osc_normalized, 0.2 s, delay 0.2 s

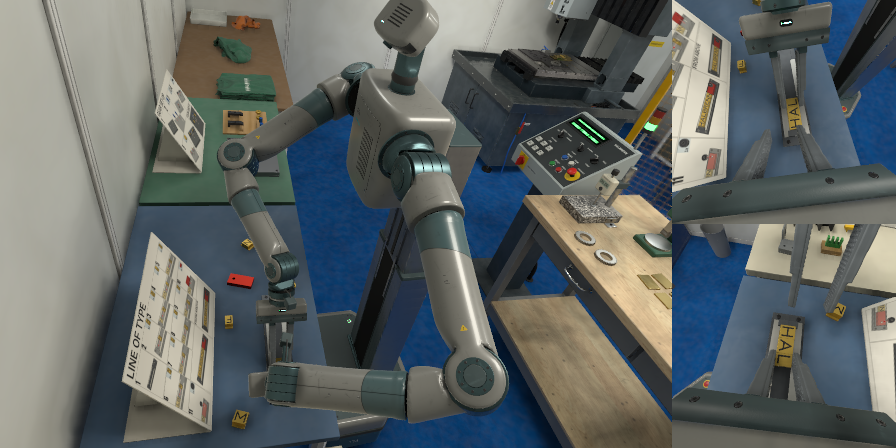R 361 323 885, 3 49 -87, 100 -5 0, 29. L 393 410 940, -3 -50 -87, -100 5 0, 46. Camera 512 930 1910, -27 -72 -64, -96 24 14

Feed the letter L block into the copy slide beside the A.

[0.000, 0.000, 0.000, 0.000, 0.000, 0.000, 0.29, 0.000, 0.000, 0.000, 0.000, 0.000, 0.000, 0.28]
